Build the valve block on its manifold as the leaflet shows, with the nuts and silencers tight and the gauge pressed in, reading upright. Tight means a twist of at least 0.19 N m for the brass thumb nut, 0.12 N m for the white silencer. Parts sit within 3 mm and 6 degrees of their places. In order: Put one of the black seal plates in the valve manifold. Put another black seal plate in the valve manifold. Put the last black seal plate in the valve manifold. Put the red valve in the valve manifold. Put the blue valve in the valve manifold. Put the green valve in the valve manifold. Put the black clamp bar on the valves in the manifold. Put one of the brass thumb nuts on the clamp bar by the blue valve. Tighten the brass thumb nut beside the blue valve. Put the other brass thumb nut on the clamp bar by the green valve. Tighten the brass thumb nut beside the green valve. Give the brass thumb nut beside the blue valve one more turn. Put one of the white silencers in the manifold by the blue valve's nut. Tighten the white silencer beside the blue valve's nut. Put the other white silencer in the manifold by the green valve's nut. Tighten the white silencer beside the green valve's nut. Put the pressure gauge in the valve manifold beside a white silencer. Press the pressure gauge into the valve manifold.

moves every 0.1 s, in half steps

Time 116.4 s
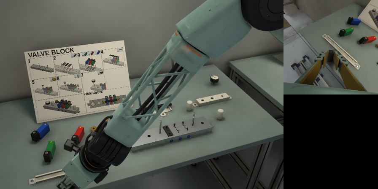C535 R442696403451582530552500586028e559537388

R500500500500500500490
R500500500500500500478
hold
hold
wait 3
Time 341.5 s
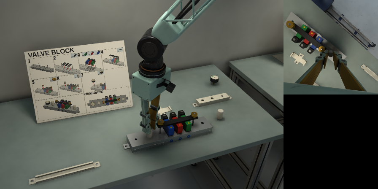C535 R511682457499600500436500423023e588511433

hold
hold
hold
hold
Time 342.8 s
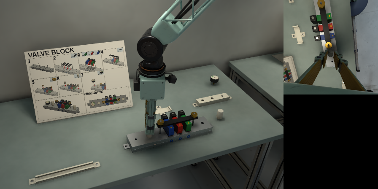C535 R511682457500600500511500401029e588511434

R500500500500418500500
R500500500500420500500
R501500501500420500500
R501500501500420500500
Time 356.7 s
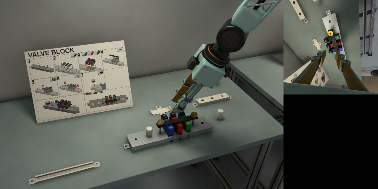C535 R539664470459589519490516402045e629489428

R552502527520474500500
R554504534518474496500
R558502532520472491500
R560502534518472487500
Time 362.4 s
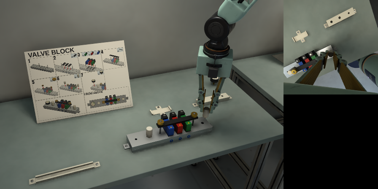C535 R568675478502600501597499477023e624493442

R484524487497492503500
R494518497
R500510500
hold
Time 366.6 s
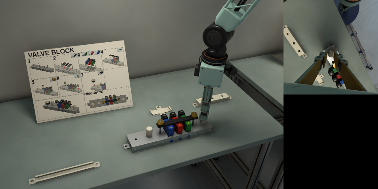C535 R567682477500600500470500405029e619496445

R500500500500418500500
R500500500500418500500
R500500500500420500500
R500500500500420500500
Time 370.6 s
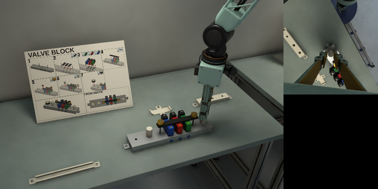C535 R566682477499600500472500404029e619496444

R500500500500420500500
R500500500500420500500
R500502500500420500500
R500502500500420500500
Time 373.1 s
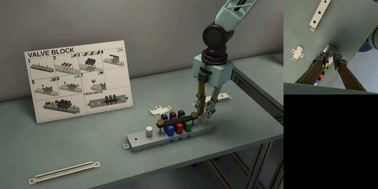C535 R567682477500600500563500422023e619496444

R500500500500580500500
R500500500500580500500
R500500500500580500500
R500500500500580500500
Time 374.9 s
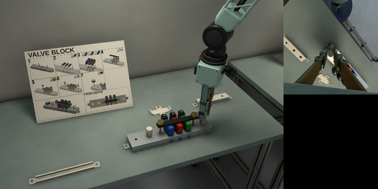C535 R566682477500600500451500413029e619496444

R500500500500418500500
R500500500500418500500
R500500500500420500500
R500500500500420500500
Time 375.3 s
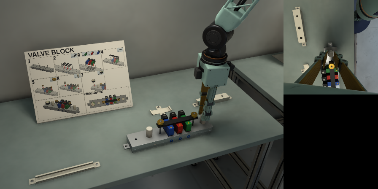C535 R566682477500600500519500402029e619496444

R500500500500420500500
R500500500500420500500
R501500501500420500500
R501500501500420500500
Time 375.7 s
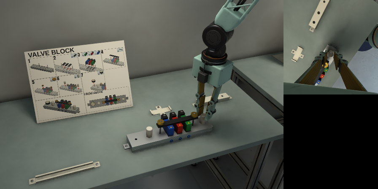C535 R567682477500600500573500432029e619496445

R500500500500420500500
R499502499500422500500
R500502500500448500500
hold
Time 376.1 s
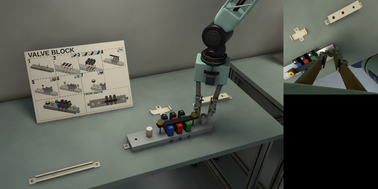C535 R566682477500600500598500478029e618497445

R500498500500498500500
R500500500500500500471
hold
hold
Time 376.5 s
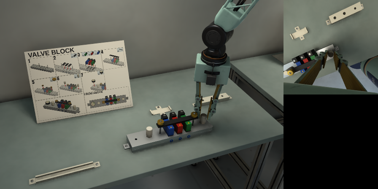C535 R567682477500600500598500479029e619497445

hold
hold
hold
R500498500500504500500
R500498500500528500500
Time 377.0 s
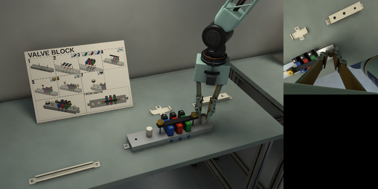C535 R567682477500600499598500478023e618497445

R500498500500560500500
R500498500500576500500
R500498500500580500500
R500498500500580500500
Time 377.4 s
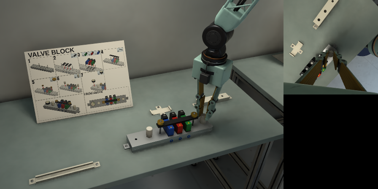C535 R567682477500600500578500438023e619497445

R500498500500580500500
R500498500500580500500
R500498500500580500500
R500498500500580500500
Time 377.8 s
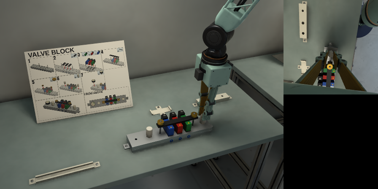C535 R567682477500600500520500402023e619496445

R500498500500580500500
R500498500500580500500
R500498500500580500500
R499498501500580500510
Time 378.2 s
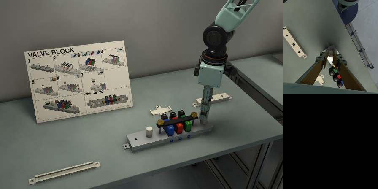C535 R567682477500600500460500408023e619496445

R499498501500560500505
R499498501500526500500
R500498500
hold
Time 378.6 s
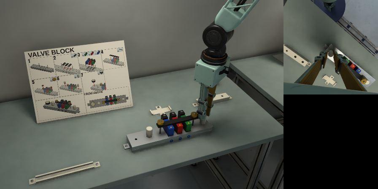C535 R566682477500600500436500423029e619496444

R500500500500478500500
R500500500500444500500
R500502500500424500500
R500502500500420500500
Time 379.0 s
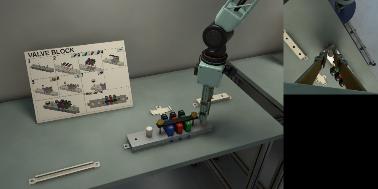C535 R566682477500600500467500405029e619496445

R500500500500420500500
R500498500500420500500
R500500500500420500500
R500502500500420500500
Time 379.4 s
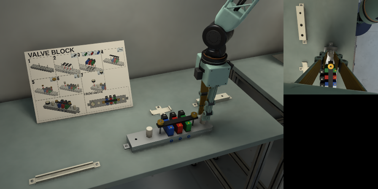C535 R566682477500600500521500402029e619496445

R500500500500420500500
R500500500500420500500
R500500500500420500500
R500500500500420500500
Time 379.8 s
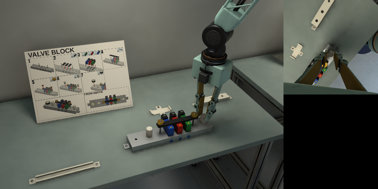C535 R566682477500600499579500438029e618497445

R501500499500420500500
R501500499500436500500
R500500500500468500500
hold
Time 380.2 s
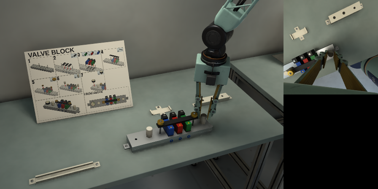C535 R567682477500600500598500479029e618497445

hold
R500500500500502500471
hold
hold
hold
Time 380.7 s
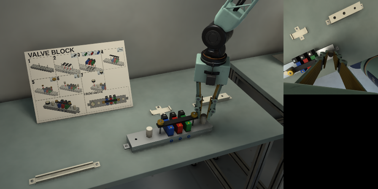C535 R566682477500600500598500479024e618497445

hold
hold
R500500500500516500500
R500500500500548500500
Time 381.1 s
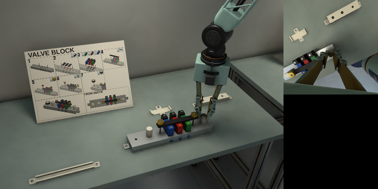C535 R566682477500600499595499469023e618497445

R500500500501572501500
R500500500501578501500
R500500500500580500500
R500500500500580500500
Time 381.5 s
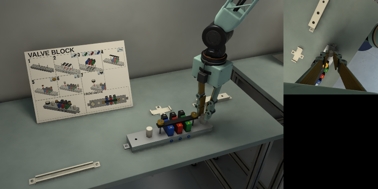C535 R566682477500600500566500425023e618497445

R500500500500580500500
R500500500500580500500
R500500500500580500500
R500500500500580500500
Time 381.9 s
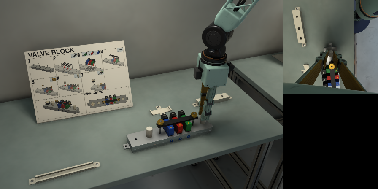C535 R566682477500600500503500400023e618497445

R500500500500580500500
R500500500501580501500
R500500500500580500500
R500500500500570500510
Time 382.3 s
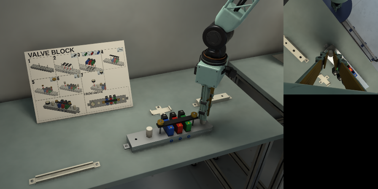C535 R566682477500600500445500416023e619496445

R500500500500538500505
R500500500500512500500
hold
hold
hold
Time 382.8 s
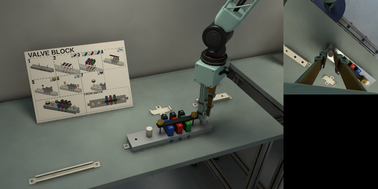C535 R566682477500600500436500423029e618497445

R500500500500464500500
R500500500500430500500
R500500500500420500500
R500500500500420500500
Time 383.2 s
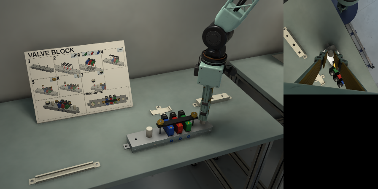C535 R566682477500600500473500404029e618497445

R500500500500420500500
R500500500500420500500
R500500500500420500500
R500500500500420500500
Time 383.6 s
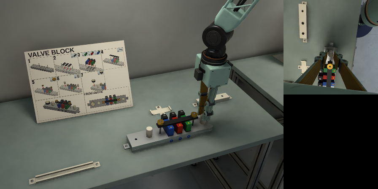C535 R566682477500600500534500406029e618497445

R500500500500420500500
R500500500500420500500
R500500500500420500500
R500500500500420500500
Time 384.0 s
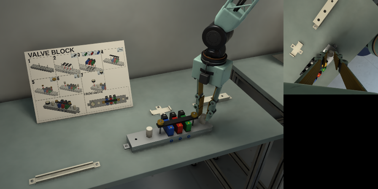C535 R566682477500600500582500443029e618497445

R500500500500422500500
R501500501500448500500
R501500501500480500500
R500500500
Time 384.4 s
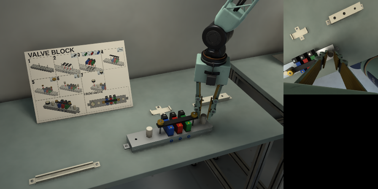C535 R567682477500600500598500480029e618497445

R499500499500502500471
hold
hold
hold
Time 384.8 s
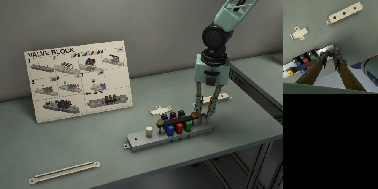C535 R566682477500600500598500479023e618497445

R500500500500502500500
R500500500500528500500
R500500500500560500500
R500500500500576500500
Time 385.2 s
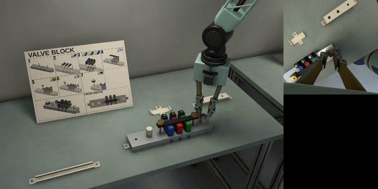C535 R566682477500600500591500458023e618497445

R500500500500580500500
R500500500500580500500
R500500500500580500500
R500500500500580500500
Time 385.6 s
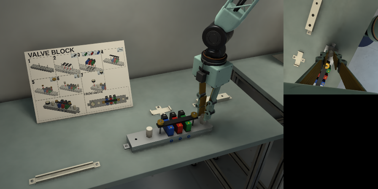C535 R566682477500600500549500413023e618497445

R500500500500580500500
R500500500500580500500
R500500500500580500500
R500500500500580500500
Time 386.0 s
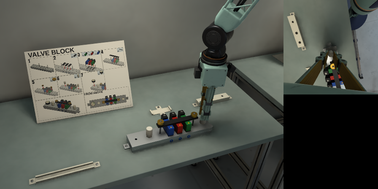C535 R566682477500600500489500401023e618497445

R500500500500580500500
R500500500500580500510
R500500500500560500505
R500500500500526500500
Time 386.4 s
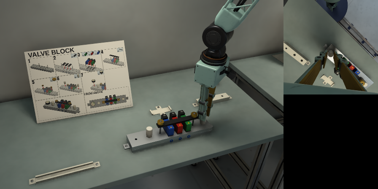C535 R567682477500600500438500421032e618497445

hold
hold
R500500500500476500500
R500500500500444500500
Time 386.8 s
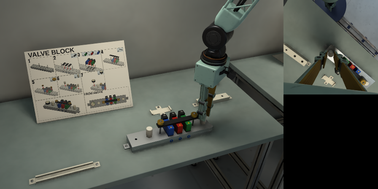C535 R566682477500600500438500421029e618497445

R500500500500424500500
R500500500500420500500
R500500500500420500500
R500500500500420500500
